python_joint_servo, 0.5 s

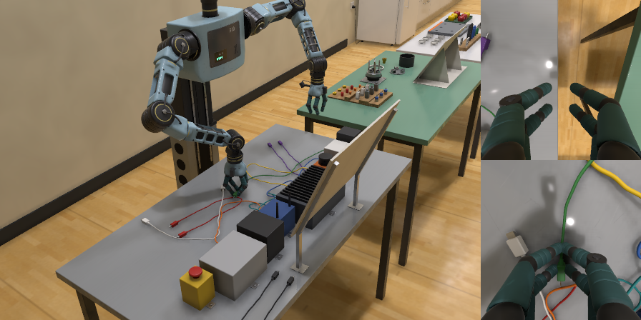R joints 29 53 -81 107 40 -64 40, 302 -210 17, 0 0 -100, 92 38 0, 0, tips 19 -3 132, 19 6 132, -19 11 130, -19 -11 131. L joints -31 98 -17 115 73 -44 -56, 299 419 121, 0 0 -100, -1 100 0, 25, tips 19 21 131, 19 -21 131, -19 -21 131, -19 21 131. Torso joints 864. Base. Camera 1325 -1434 1051, -55 68 -49, 79 61 -6
right.servo_j([0.499, 0.923, -1.412, 1.864, 0.704, -1.118, 0.705])
right.gripper.move(0.000)
right.move_thumb(0.019, -0.003, 0.132)
right.move_index(0.019, 0.006, 0.132)
right.move_middle(-0.019, 0.011, 0.130)
right.move_ring(-0.019, -0.011, 0.131)
left.servo_j([-0.538, 1.714, -0.290, 2.009, 1.279, -0.770, -0.981])
left.gripper.move(0.025)
left.move_thumb(0.019, 0.021, 0.131)
left.move_index(0.019, -0.021, 0.131)
left.move_middle(-0.019, -0.021, 0.131)
left.move_ring(-0.019, 0.021, 0.131)
torso.move(0.864)
base.move(0.000, 0.000, 0.000)

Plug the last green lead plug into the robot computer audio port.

right.servo_j([0.663, 0.808, -1.412, 1.934, 0.801, -1.324, 0.418])
right.move_thumb(0.019, 0.028, 0.108)
right.move_index(0.019, -0.038, 0.092)
right.move_middle(-0.019, -0.029, 0.098)
right.move_ring(-0.019, 0.031, 0.097)
left.servo_j([-0.539, 1.710, -0.285, 2.007, 1.280, -0.774, -0.985])
